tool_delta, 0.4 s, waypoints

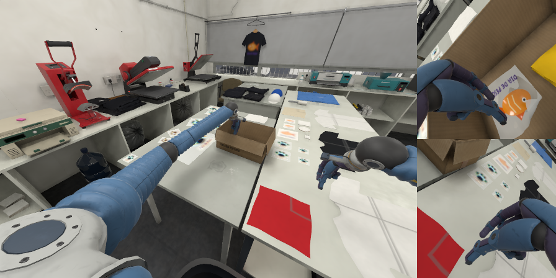R 441 446 370, -12 99 -4, 41 8 91, 17, tips 17 18 145, 15 67 142, 6 33 80, -9 31 70. L 194 538 899, -5 99 -9, -53 -10 -84, 13, tips 16 -20 144, 15 -63 142, 6 -34 79, -9 -31 70. Camera 648, 0 54 84, 100 1 0

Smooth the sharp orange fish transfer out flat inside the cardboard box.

R500500500500500500502t498497499i500500501m500501500r500500500 L512473533501503468501t498501500i499500500m501499501r500500501
